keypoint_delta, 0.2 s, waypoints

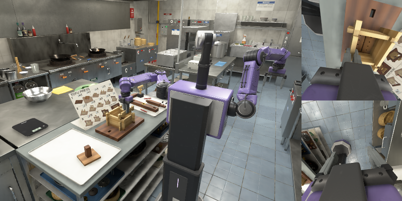R 854 428 1227, 0 100 0, 86 0 -52, 94. L -167 642 1218, 0 100 0, -85 0 53, 11. Base. Camera 805, 1 42 91, 100 -2 0

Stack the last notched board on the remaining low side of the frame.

R500499500500500500500500500 L501508505510500494491500506 B500500500
